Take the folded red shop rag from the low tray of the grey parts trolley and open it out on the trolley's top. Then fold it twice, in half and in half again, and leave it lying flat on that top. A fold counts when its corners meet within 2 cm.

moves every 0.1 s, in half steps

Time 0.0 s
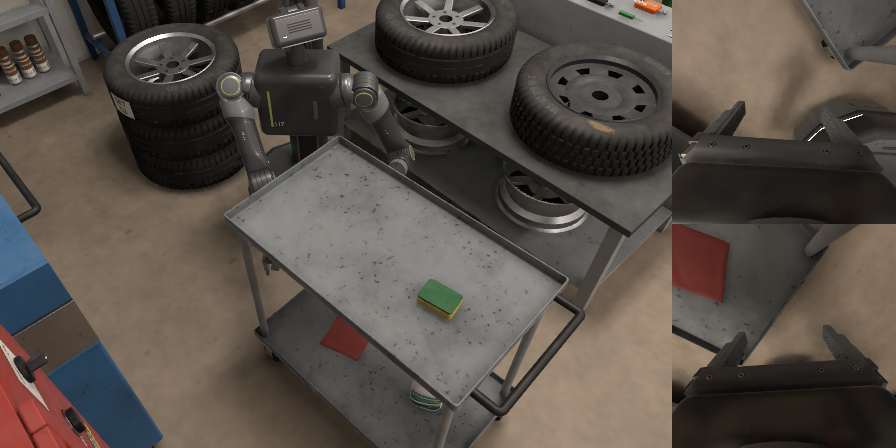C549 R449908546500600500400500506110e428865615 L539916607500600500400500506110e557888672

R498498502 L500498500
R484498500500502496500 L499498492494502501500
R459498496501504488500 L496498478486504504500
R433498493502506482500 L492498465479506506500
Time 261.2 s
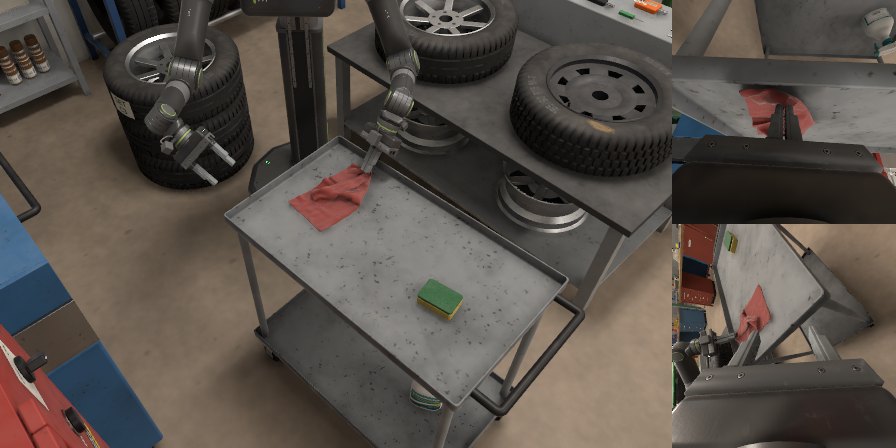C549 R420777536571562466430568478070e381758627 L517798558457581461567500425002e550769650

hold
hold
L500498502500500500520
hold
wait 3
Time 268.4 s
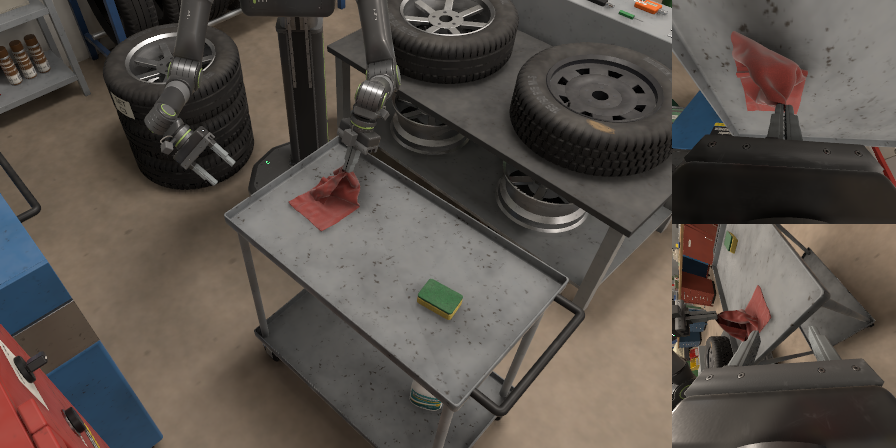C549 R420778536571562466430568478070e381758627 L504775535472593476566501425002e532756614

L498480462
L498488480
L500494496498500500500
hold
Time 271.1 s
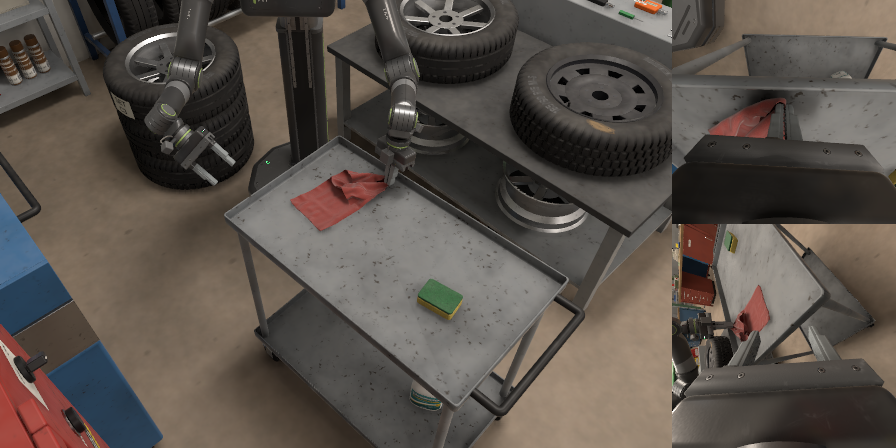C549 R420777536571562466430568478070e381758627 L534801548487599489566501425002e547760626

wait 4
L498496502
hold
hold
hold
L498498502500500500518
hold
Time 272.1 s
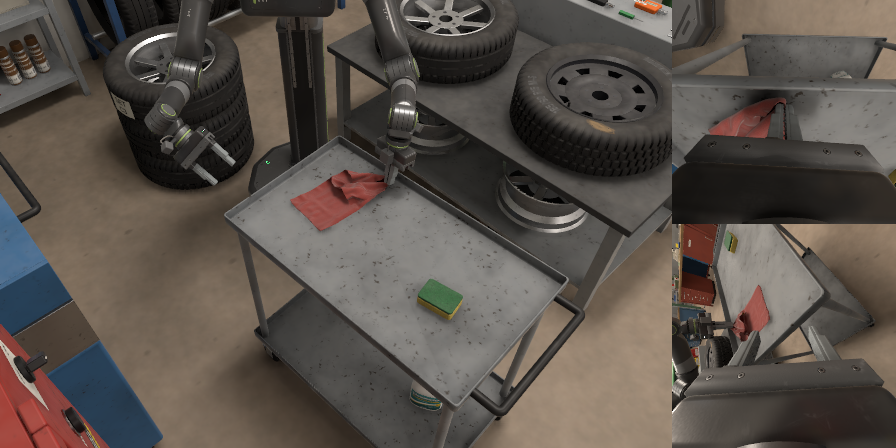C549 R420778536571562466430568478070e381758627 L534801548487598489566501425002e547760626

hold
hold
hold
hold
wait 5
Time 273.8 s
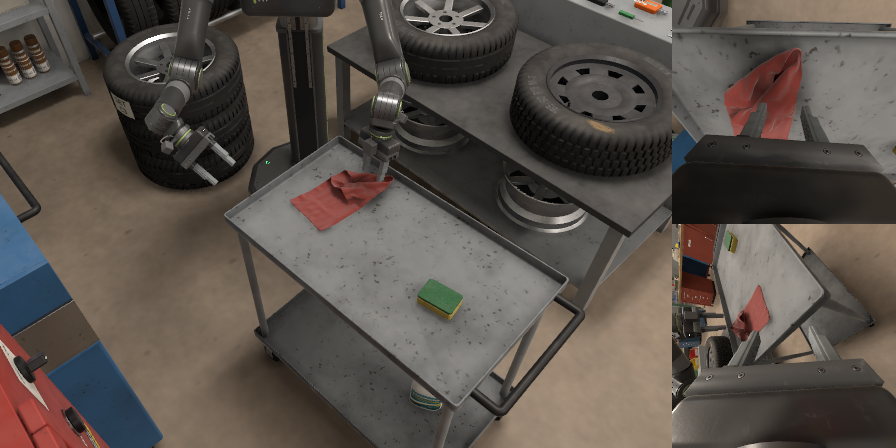C549 R420777536571562466430568478070e381758627 L522788543486598488566500425049e537757618

L409492464496500502500
L411492464496500502512
L412492466496500502500
L414490465496500502507
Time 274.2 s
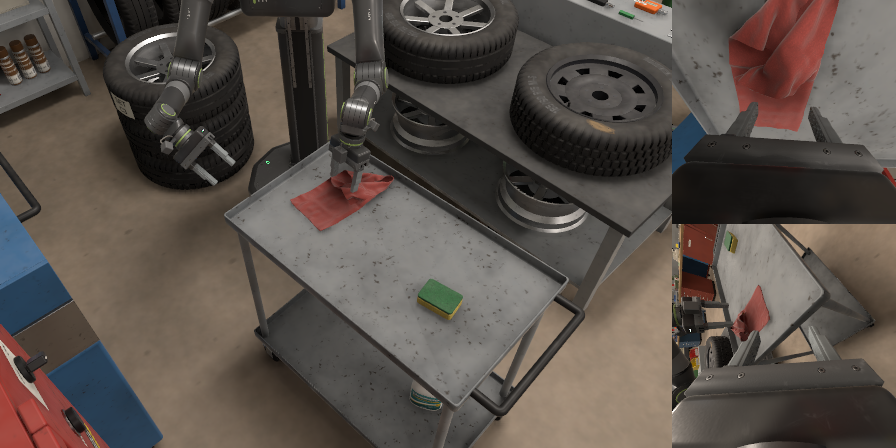C549 R420778536571562466430568478070e381758627 L499786533484598486566500425073e521753610

L426492470
L439492475498500502500
L460494484
L485496496
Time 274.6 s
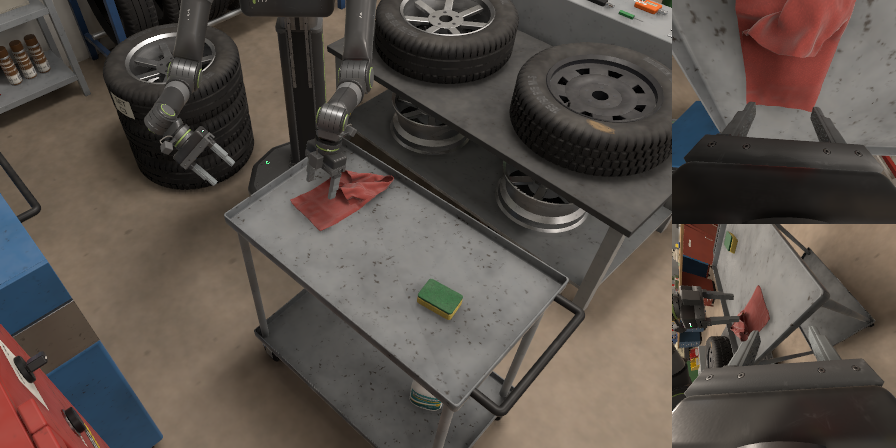C549 R420778536571562466430568478070e381758627 L485785527483597485566500425080e511748605

L500498502498500500500
L502498504
hold
L502510504
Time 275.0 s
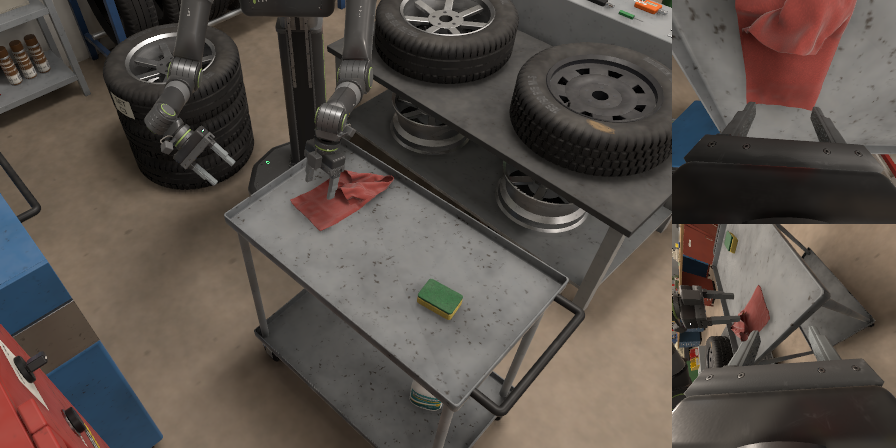C549 R420778536571562466430568478070e381758627 L485785527483597484566499425080e511749606

L505530506
L507550509
L508566513
L507562511
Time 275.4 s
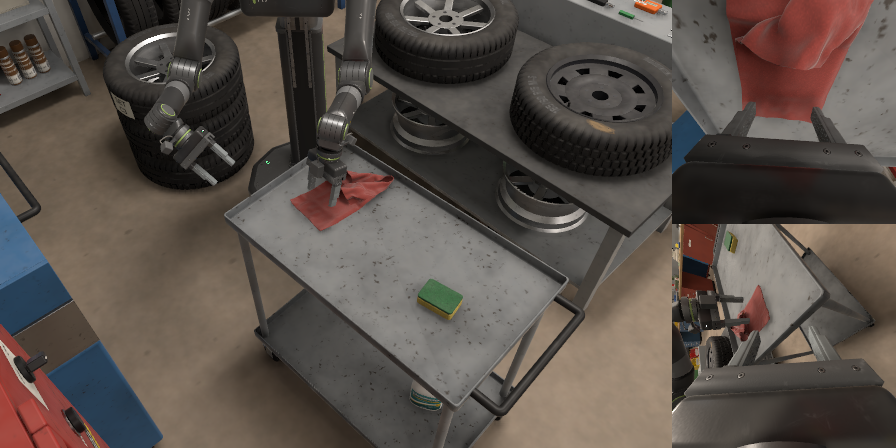C549 R420778536571562466430568478070e381758627 L486796528483597484566500425080e511751609

L505550508
L502528504
L502510502
hold
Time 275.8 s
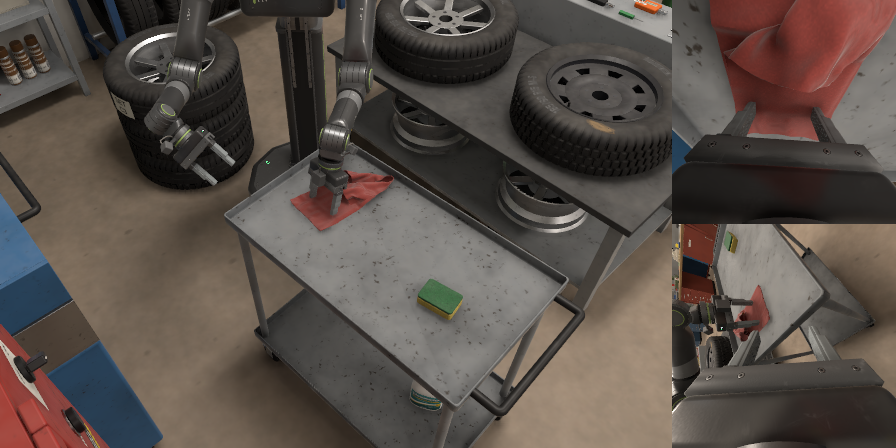C549 R420778536571562466430568478070e381758627 L486803529482597484566500425080e511753610

hold
hold
hold
hold
L502498504
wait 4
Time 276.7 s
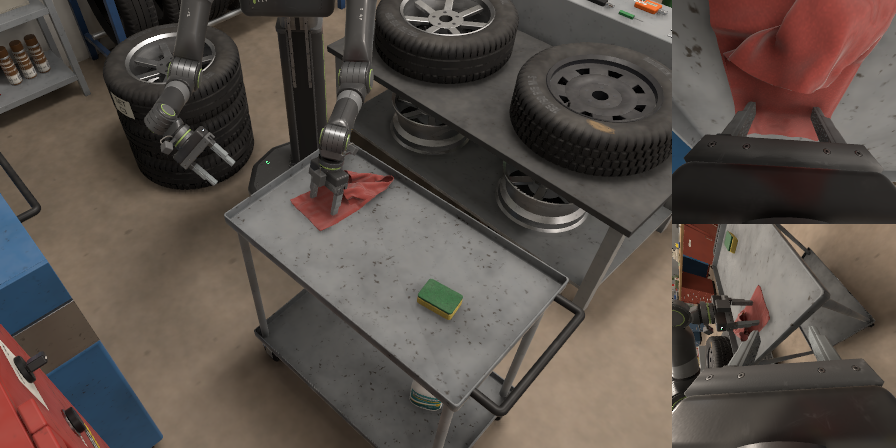C549 R420778536571562466430568478070e381758627 L487803529483597484566499425080e512753610

L500502502
L500504502
L500504502
L498504500
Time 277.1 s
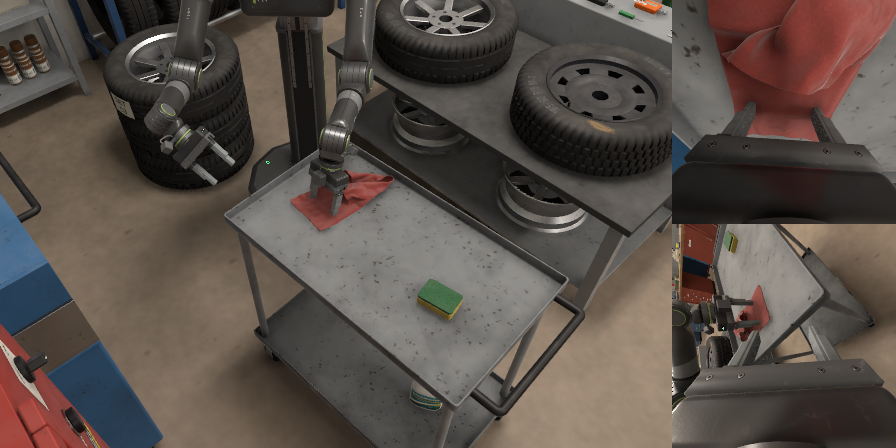C549 R420777536571562466430568478070e381758627 L486804529482597484566500425080e512753610

L493506495
L489504491
L485504490
L482504486
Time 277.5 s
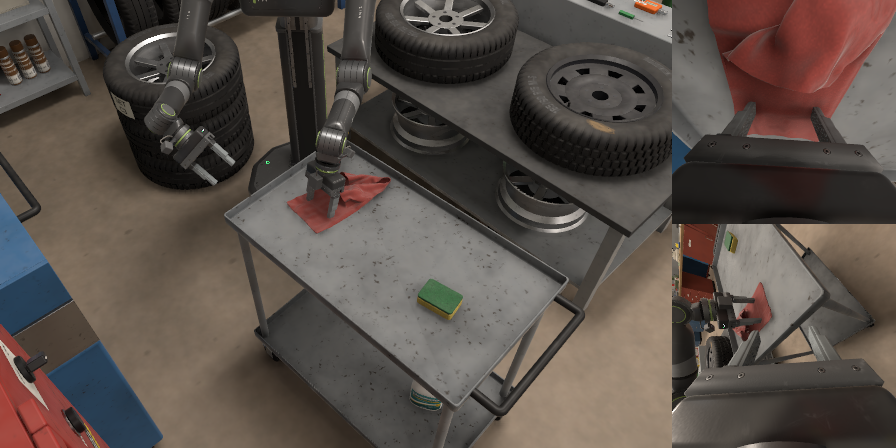C549 R420778536571562466430568478070e381758627 L484804526482597484566500425080e510750607

L482504486
L483504488
L481504488
L483504490
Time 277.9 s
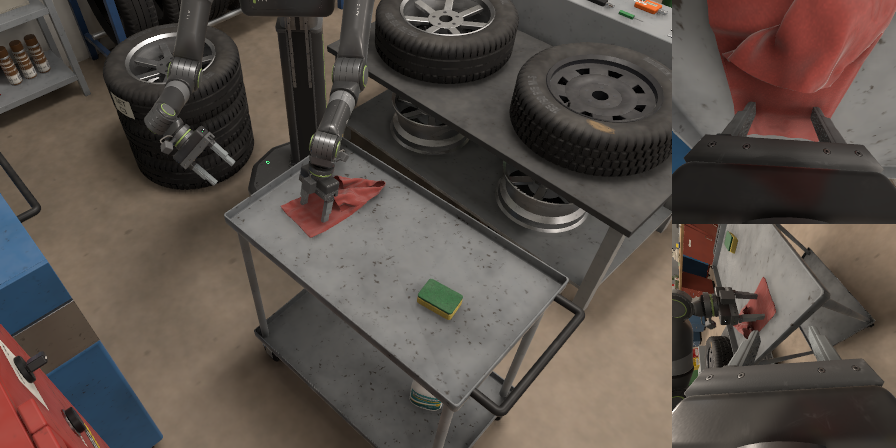C549 R420777536571562466430568478070e381758627 L480804523482597484566500425080e507745603

L487504491
L491504495
hold
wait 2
L500500504
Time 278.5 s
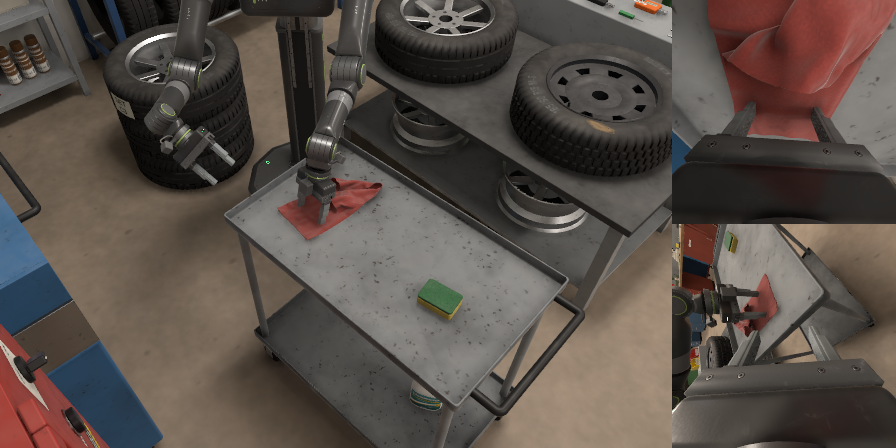C549 R420777536571562466430568478070e381758627 L478804521482597484566500425080e506742601

L500484504
L503464506
L507442509500500500500
L514432519502500498508
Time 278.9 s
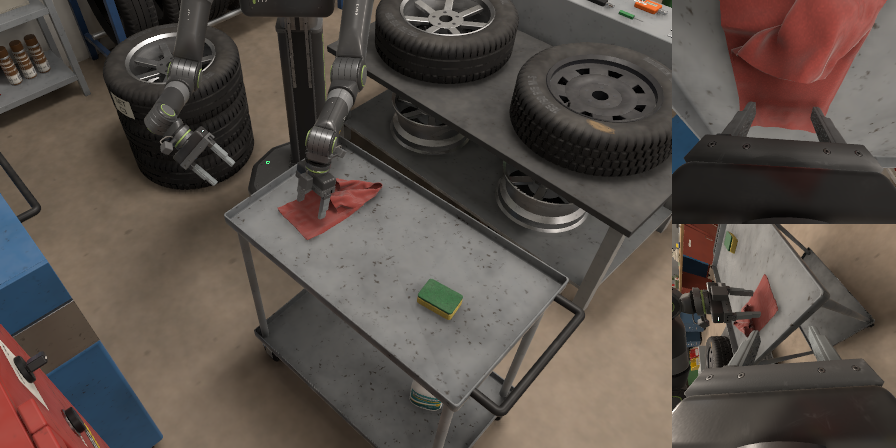C549 R420778536571562467430568478070e381758627 L478799522482597484566500425080e507744602

L533436541504500496500
L551446561506500495516
L560456570508500495500
L560458568507500493516
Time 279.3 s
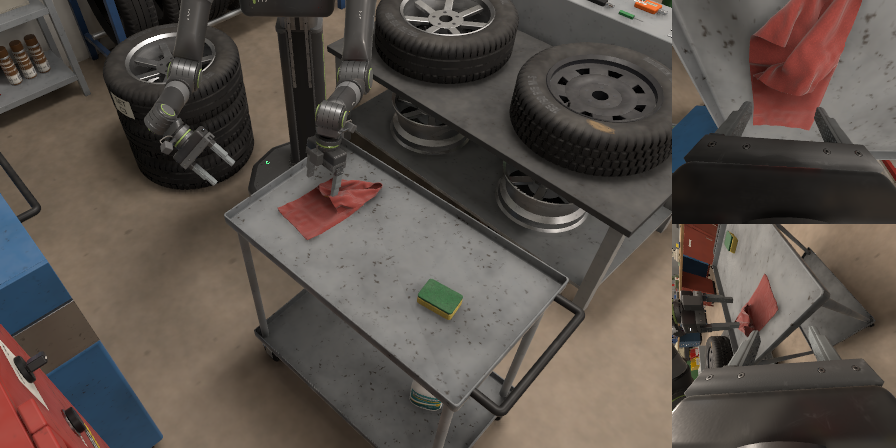C549 R420778536571562467430568478070e381758627 L488784533486598487566500425096e512752609

L551464559507500493500
L539472546506500495500
L521484526
L507496509
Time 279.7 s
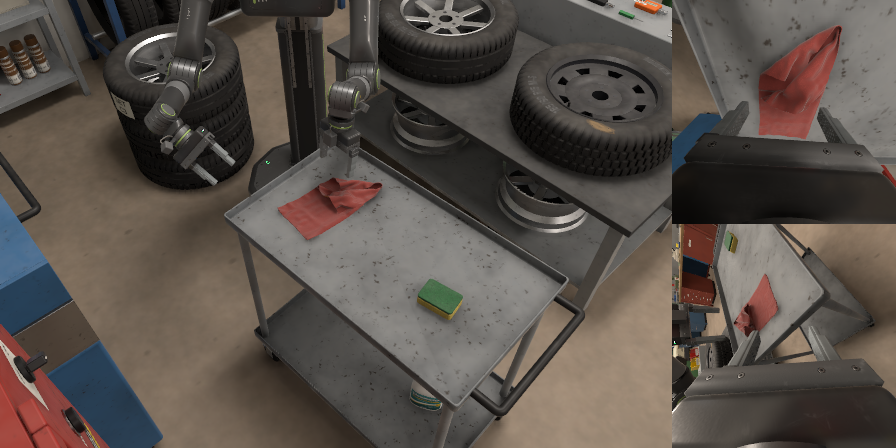C549 R420777536571562466430568478070e381758627 L497778542489599490566499425100e517755613

hold
hold
L498504504502500500460
L499510506502500498460
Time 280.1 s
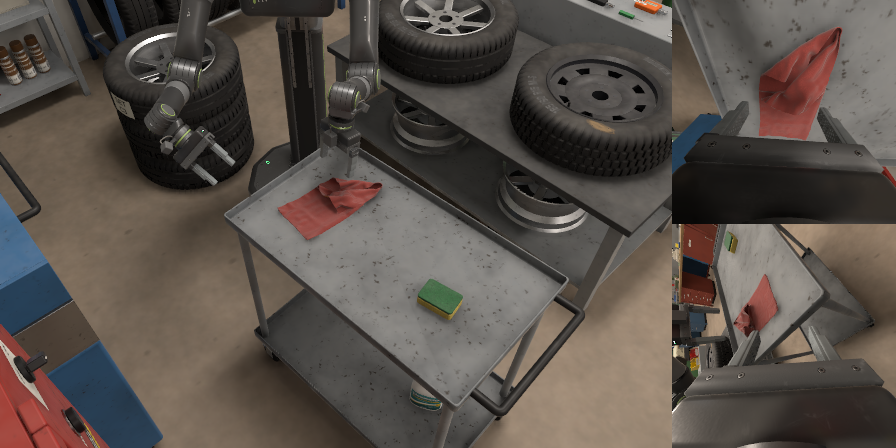C549 R420777536571562466430568478070e381758627 L497779543489599491566500425100e517755613

L497514508502500498460
L495518509
L495520509502500498500
L497520510502500498460
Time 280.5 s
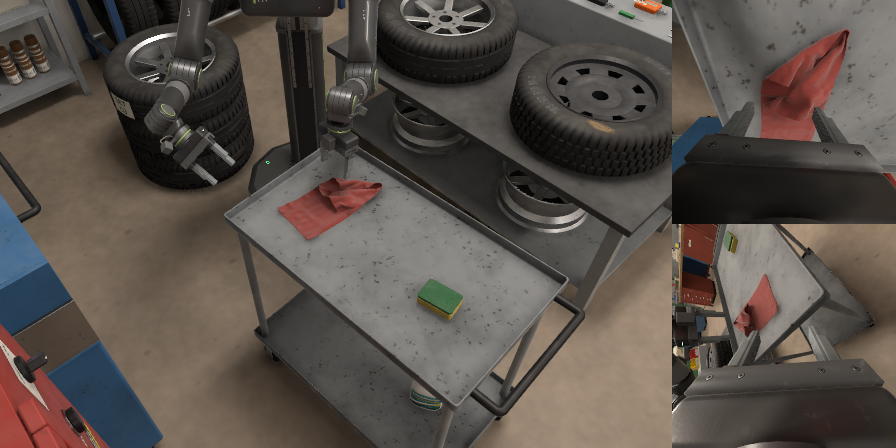C549 R420778536571562466430568478070e381758627 L496783544491599493566500425077e515757614

L497522510502500498460
L495522511502502498460
L495522509502502498460
L497524508502500498470
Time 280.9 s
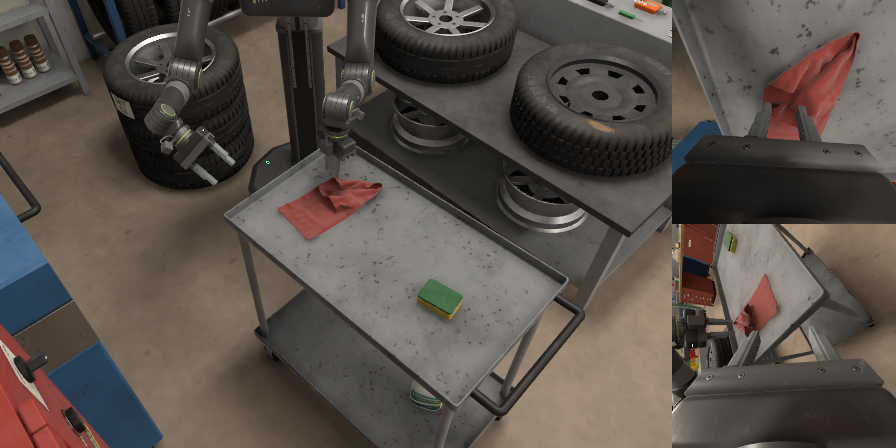C549 R420778536571562466430568478070e381758627 L495788546493600494566500425029e513758617

L499532506
L500538504
L500540504
L500538504
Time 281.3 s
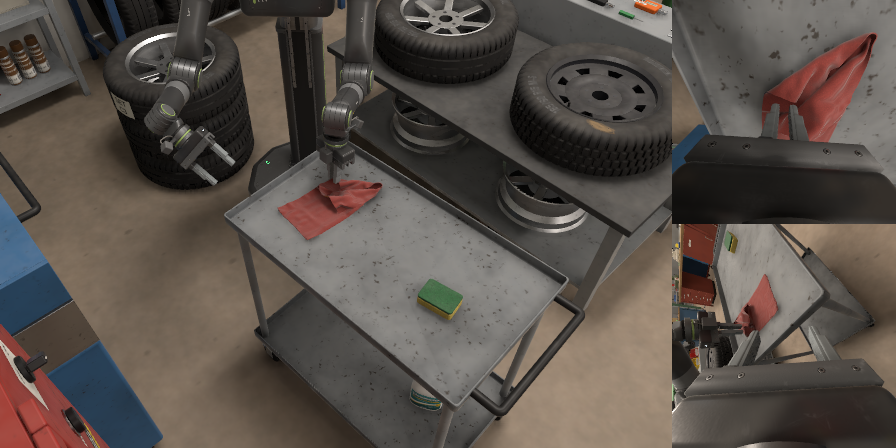C549 R420778536571562466430568478070e381758627 L494796547493600495566500425013e512760619

L500534502
L500526504
L505512508
L511502511
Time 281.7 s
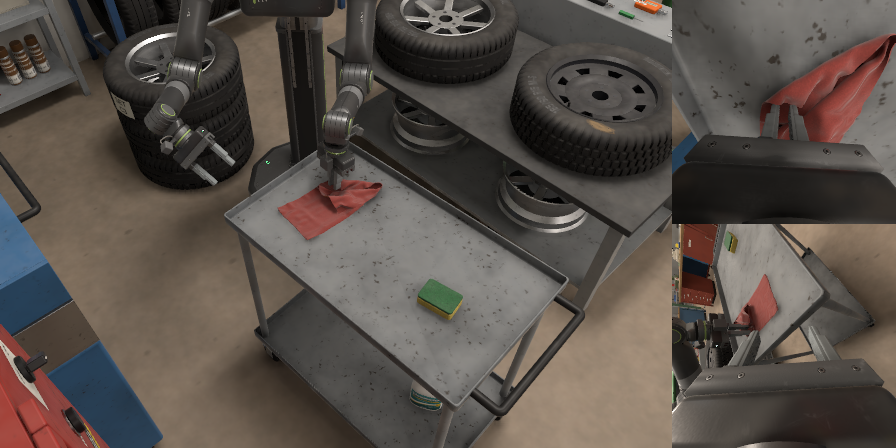C549 R420778536571562466430568478070e381758627 L494802547493600495566500425013e512761621

L516498514
L518498518
L520498520
L520500520
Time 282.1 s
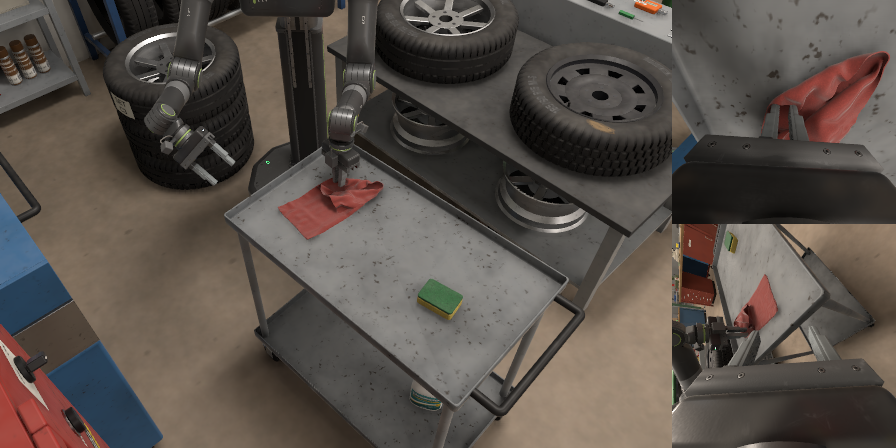C549 R420778536571562466430568478070e381758627 L498802550493600494566500425013e515763624

L521500522
L518498520
L517500522
L517500522
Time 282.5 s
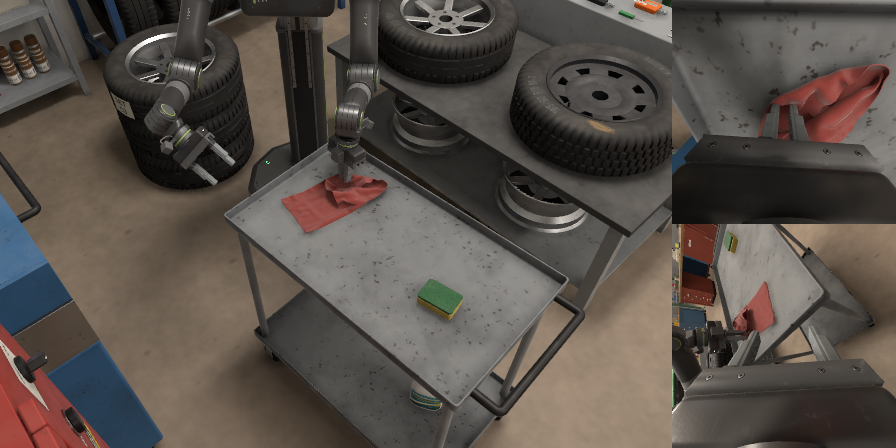C549 R420778536571562466430568478070e381758627 L502802555493600494566500425013e518766628

L516498520
L516498520
L514500519
L512500515
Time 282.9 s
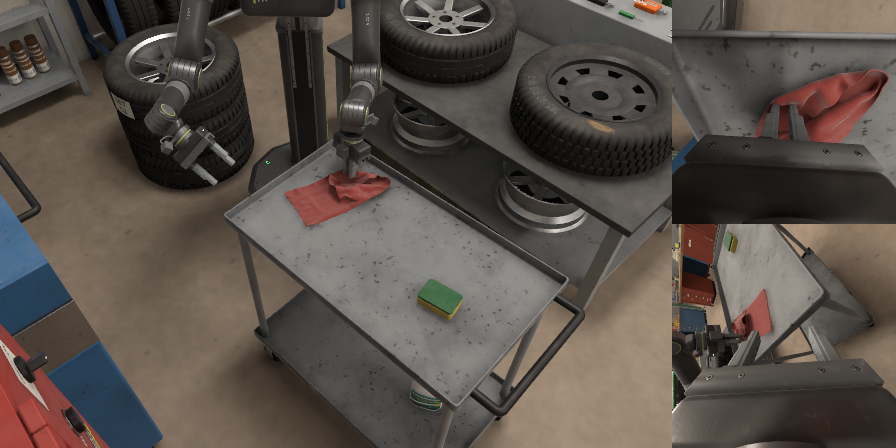C549 R420778536571562466430568478070e381758627 L506803559493600495566500425013e520768632

hold
hold
hold
hold
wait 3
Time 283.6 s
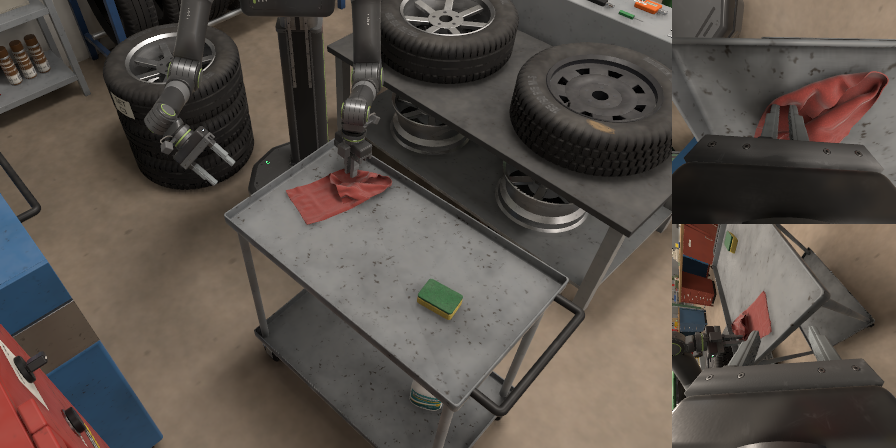C549 R420778536571562466430568478070e381758627 L506803560493600495566500425013e521768632

R516502502494494505497
R532506502489488511492
R547508503488484515500 L500500502
R555510504486482518486
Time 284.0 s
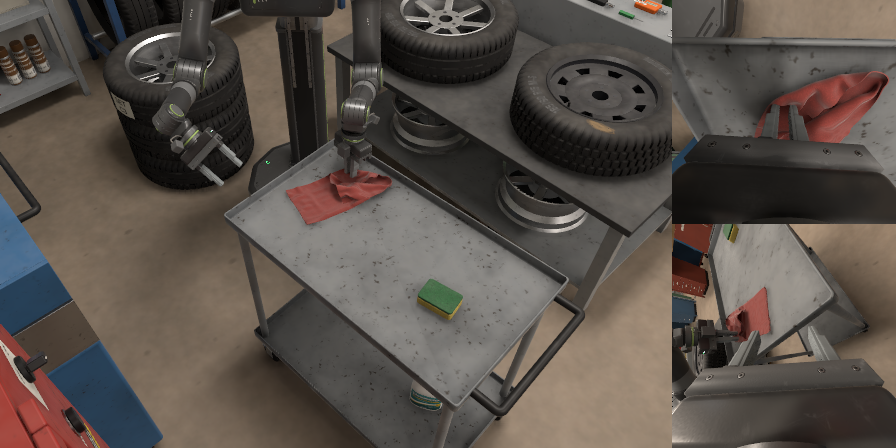C549 R426779536569565468428562468062e387758626 L506803560493600495566500425013e521768632

R557512504482480518500
R557512504482480518495
R559512504482480520500
R559512502482480520495
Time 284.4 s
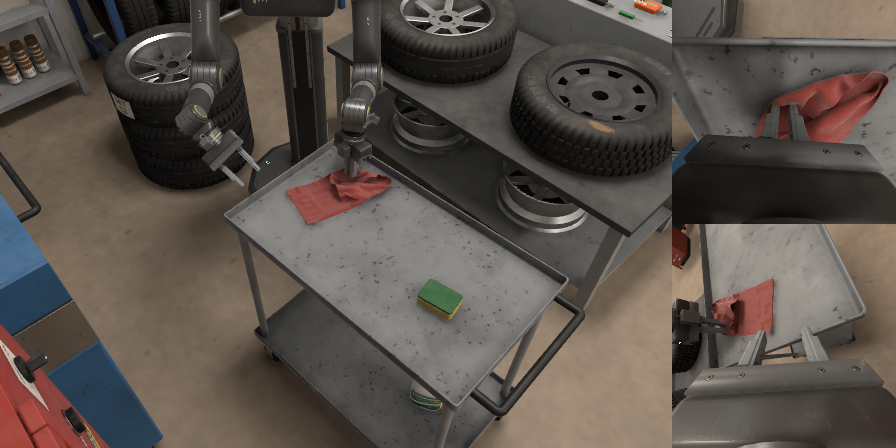C549 R439782536564570469427545449051e399759625 L506803560493600495566500425013e521768632

R557510502484480520500
R557510504484478520494
R557512504482478520500
R557514502482480518495
